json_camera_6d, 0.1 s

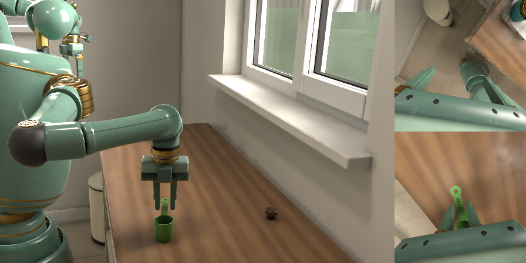R -79 179 1015, -2 95 30, 100 1 6, 26. L -507 -241 1684, -3 95 30, 65 25 -72, 110. Base. Camera 541, 3 -95 -30
{"right": {"position": [-0.079, 0.179, 1.015], "rotation": [-0.054, -0.304, 0.951, 0.998, 0.007, 0.059], "gripper": 0.026}, "left": {"position": [-0.507, -0.241, 1.684], "rotation": [0.757, -0.179, 0.628, 0.653, 0.247, -0.716], "gripper": 0.110}, "base": [0.000, 0.000, 0.000]}

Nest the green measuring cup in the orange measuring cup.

{"right": {"position": [-0.080, 0.180, 1.016], "rotation": [-0.053, -0.305, 0.951, 0.998, 0.006, 0.058], "gripper": 0.026}, "left": {"position": [-0.507, -0.241, 1.684], "rotation": [0.757, -0.179, 0.628, 0.653, 0.247, -0.716], "gripper": 0.110}, "base": [0.000, 0.000, 0.000]}
